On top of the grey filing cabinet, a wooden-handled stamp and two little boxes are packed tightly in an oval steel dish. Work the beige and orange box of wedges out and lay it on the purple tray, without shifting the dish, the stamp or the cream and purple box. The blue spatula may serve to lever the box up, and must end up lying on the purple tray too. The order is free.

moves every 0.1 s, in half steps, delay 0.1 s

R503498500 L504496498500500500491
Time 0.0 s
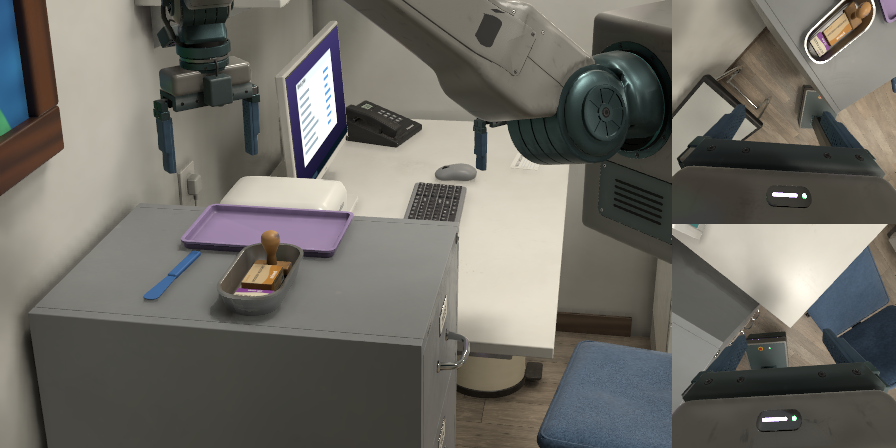C523 R575680747500600500584500554110e621658676 L455624601501600500584500554110e485528525

L506510490503504503500
L510532474507510504476
L513560464515516508500
L516582461519524512477
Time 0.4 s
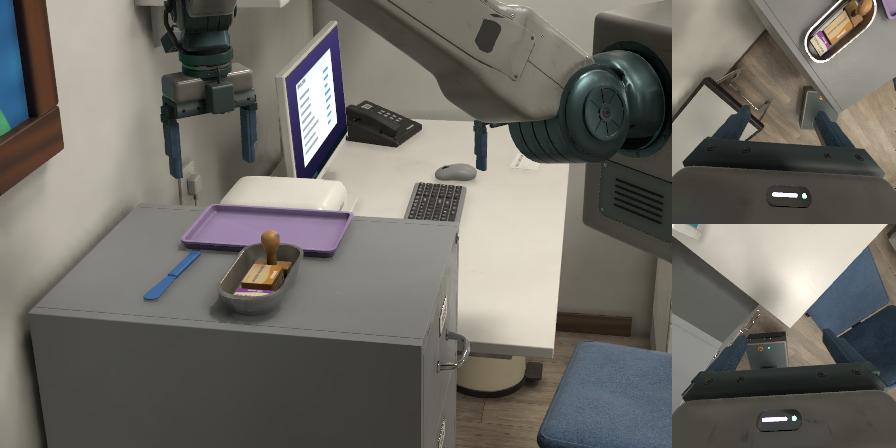C523 R575680747500600500584500554110e620658676 L456629599499600503587499550086e481536517

L515590474525526514500
R501496496 L512588492527528518500
L509578514528528520486
L506570529528528522500
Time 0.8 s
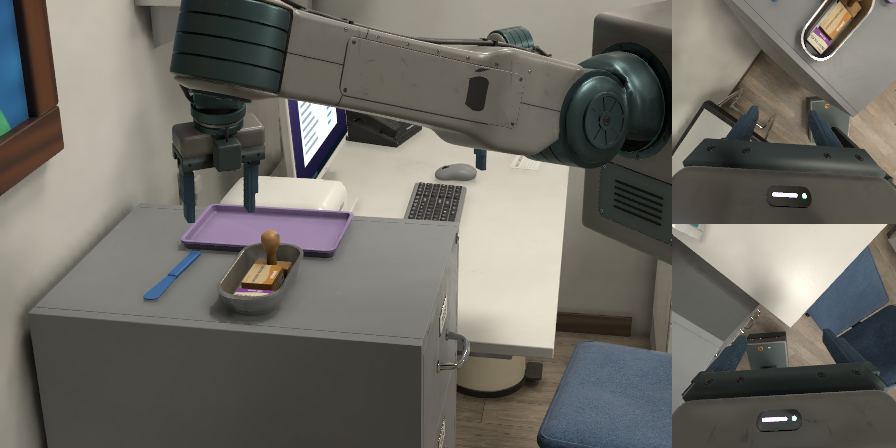C523 R575679746500600500584500554110e620658676 L457642596493598517593501538062e475559502

Re500498500 L505558539527526521500e493732459
L504548544524524518500
L503538542522520517500
L500536545518520516500
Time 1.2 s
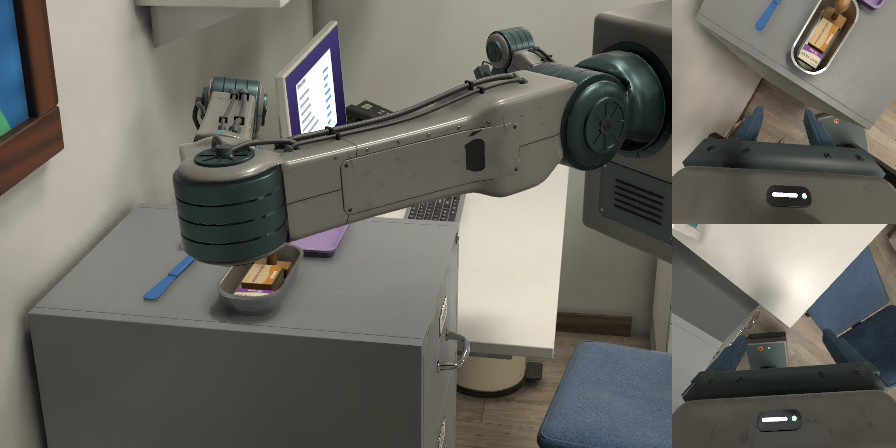C523 R575680747500600500584500554110e621658676 L458653604485592535597507522058e474605494

L498534557517522517503
L500534572515526516500
L500536588512528513500
L501538602508528512500
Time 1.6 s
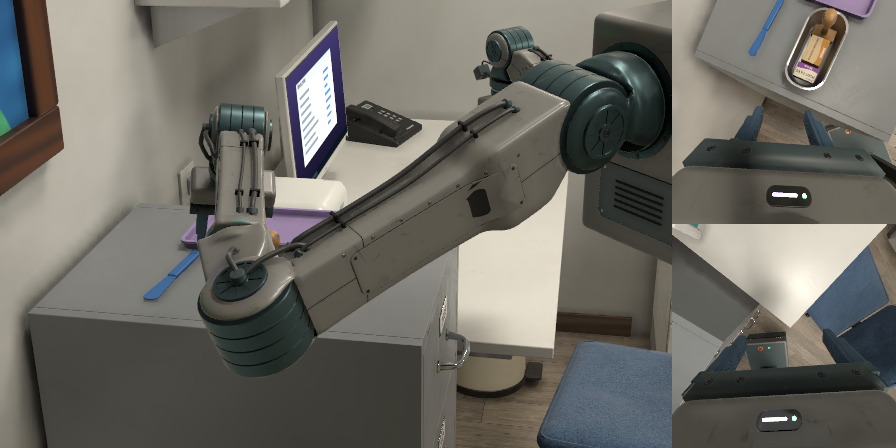C523 R575679747500600500584500554110e620658676 L457659614483587546598515509058e479637504

L504542613502528507503
L510542624496528502496
L521542628490528496500
L531538628487526494500
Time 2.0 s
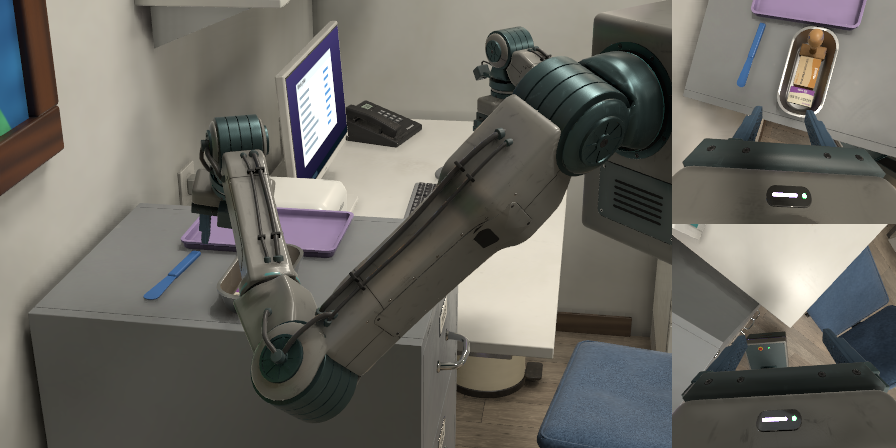C523 R575680747500600500584500554110e620658676 L457667634489587548598516493061e490666535

L534532616487522494506
L534524597487518494500
L528514565
L516506533494506498500
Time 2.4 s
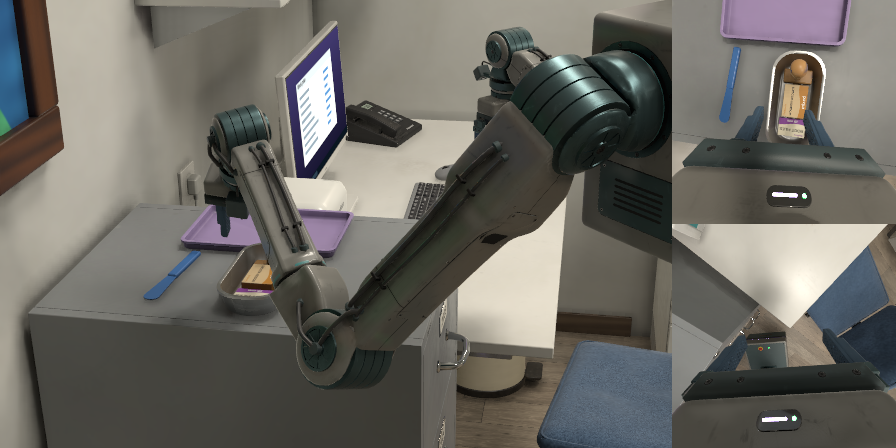C523 R575680747500600500584500554110e620658676 L462672652498591542597511480057e500672563

L508500509
hold
hold
hold
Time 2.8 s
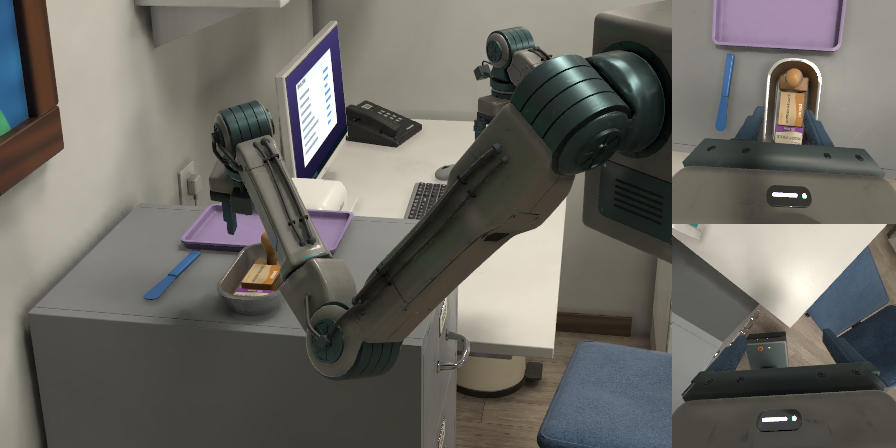C523 R575679747500600500584500554110e620658676 L463672653499591541597511479057e501673566

hold
hold
hold
hold
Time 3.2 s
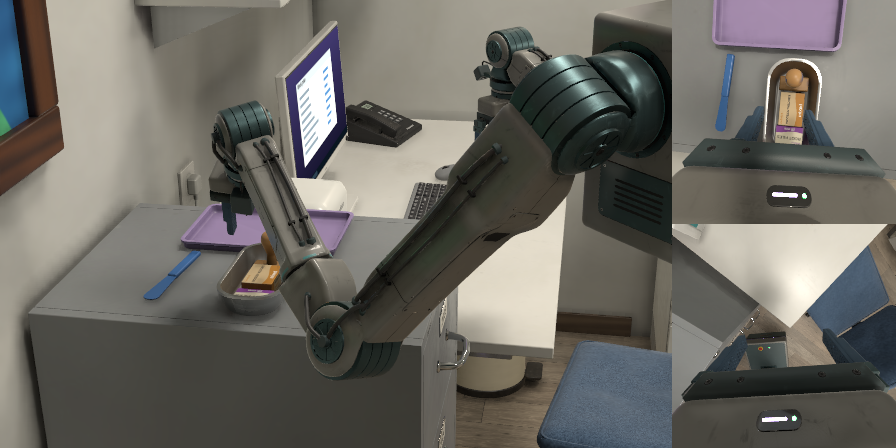C523 R575680747500600500584500554110e620658676 L463672654499591541597511479057e501673566

hold
hold
L503496497
L503494497
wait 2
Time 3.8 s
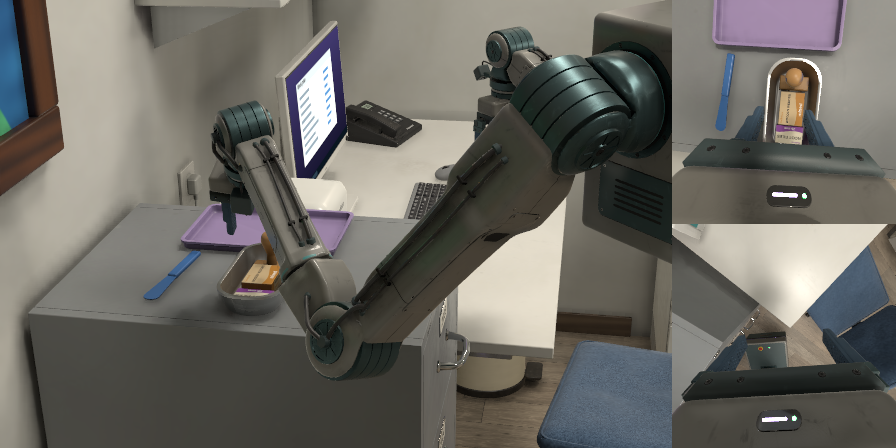C523 R575680747500600500584500554110e620658676 L463672653499591541597511479057e501673566

L503496497
hold
hold
L509518502493500496500
L515538508487500491500
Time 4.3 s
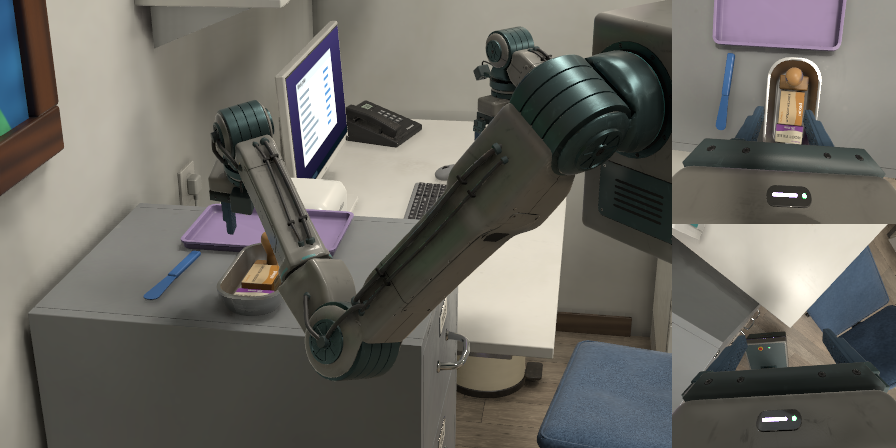C523 R575680747500600500584500554110e620658676 L463673653499592540597510479057e501673566

L519564509479500487500
L517574507479500487500
L513572503
L507558501493500496500
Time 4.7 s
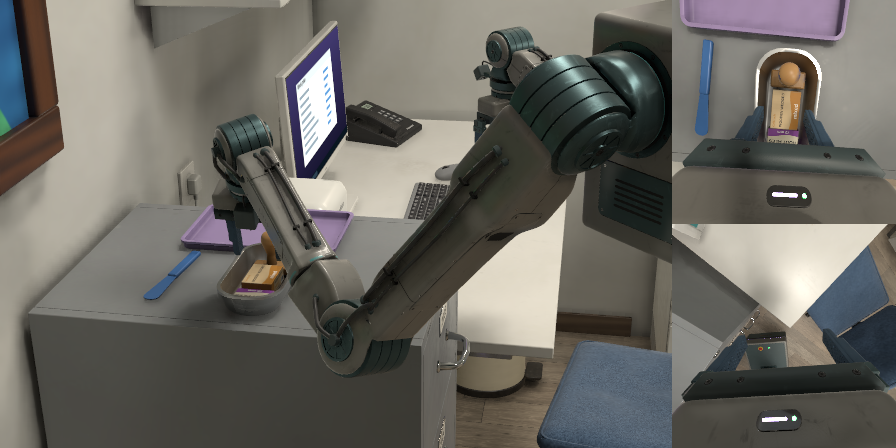C523 R575680747500600500584500554110e620658676 L465684655506595530598501479057e506675571

L504546498
L503538497
L503526497
L501514499
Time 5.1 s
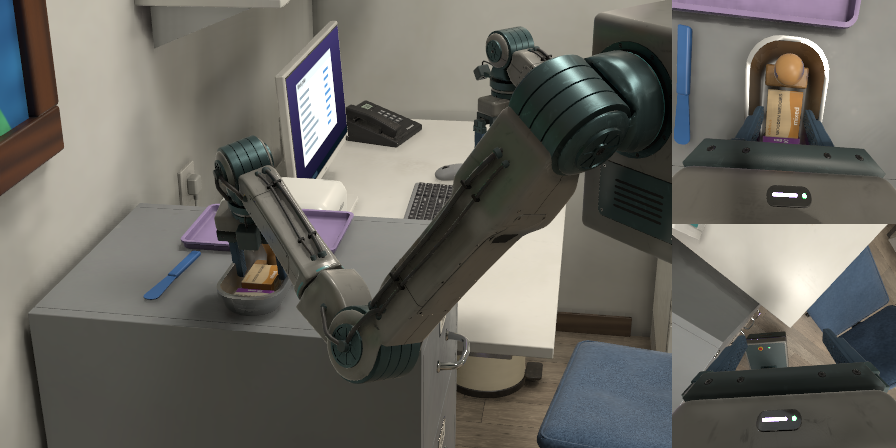C523 R575679747500600500584500554110e620658676 L465692655506596529598500479057e508676570

hold
hold
L503498500
L503498500500500500487
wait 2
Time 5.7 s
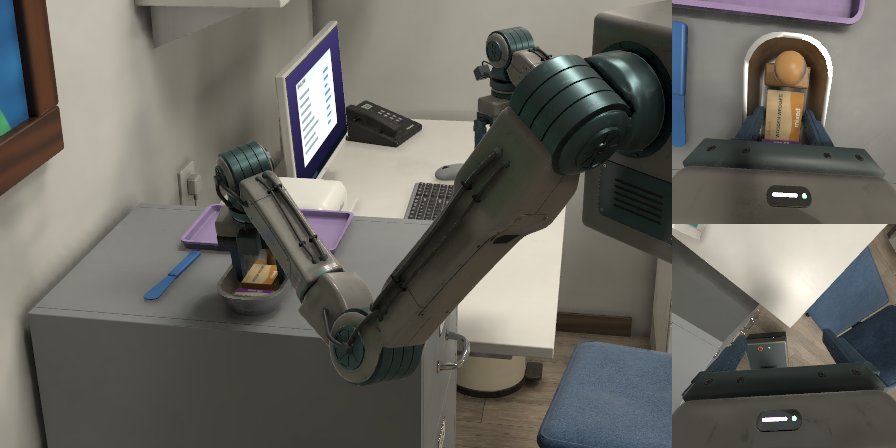C523 R575680747500600500584500554110e620658676 L466693655506596529598500479057e509677570

L501496499
hold
L501496499500500500492
hold
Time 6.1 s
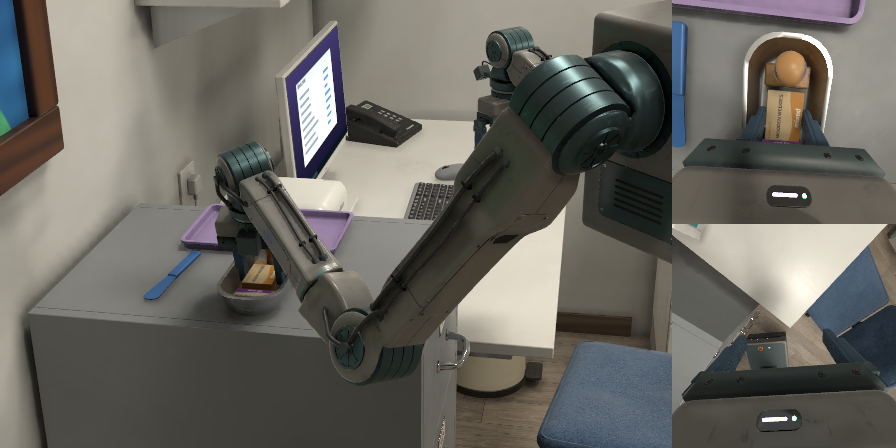C523 R575680747500600500584500554110e620658676 L465693655506596529598500479048e508677570

hold
L503484497500500500504
L503470497
L501458496
L501452493501500501500
